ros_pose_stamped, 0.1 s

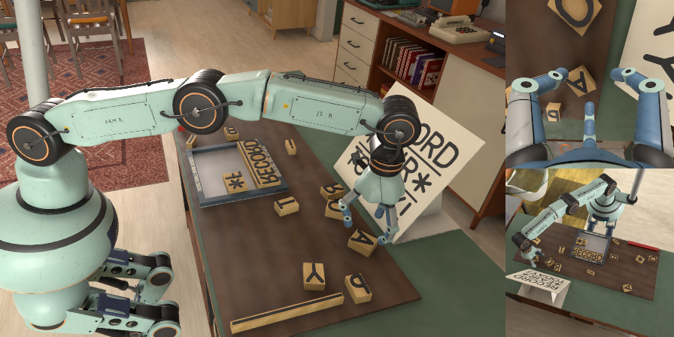R 597 -319 860, 0 -1 -100, 90 -44 1, 71, tips 0 -44 147, 37 22 146, -38 22 147. Base. Camera 192 -799 1435, 23 77 -60, 96 -28 0
pose: {position: {x: 0.5967, y: -0.3189, z: 0.8598}, orientation: {x: 0.849, y: 0.528, z: 0.000, w: 0.003}}
gripper: {position: 0.0714}
thumb: {thumb_x: 0.0000, thumb_y: -0.0439, thumb_z: 0.1467}
index: {index_x: 0.0374, index_y: 0.0218, index_z: 0.1463}
middle: {middle_x: -0.0380, middle_y: 0.0216, middle_z: 0.1468}
base: {forward: 0.0000, left: 0.0000, turn_left: 0.000}

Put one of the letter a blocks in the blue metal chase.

pose: {position: {x: 0.5982, y: -0.3204, z: 0.8397}, orientation: {x: 0.848, y: 0.530, z: 0.000, w: 0.003}}
gripper: {position: 0.0690}
thumb: {thumb_x: 0.0000, thumb_y: -0.0414, thumb_z: 0.1462}
index: {index_x: 0.0351, index_y: 0.0204, index_z: 0.1458}
middle: {middle_x: -0.0350, middle_y: 0.0201, middle_z: 0.1463}
base: {forward: -0.0001, left: 0.0001, turn_left: 0.000}
